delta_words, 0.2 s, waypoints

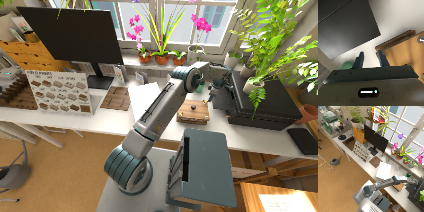R 372 672 584, 0 100 0, -50 0 -87, 42. Base. Head -80 53. Camera 773, 0 80 61, 100 0 0

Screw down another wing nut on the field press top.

R left 12 near 19 tipaway 0 open 1 B500500500
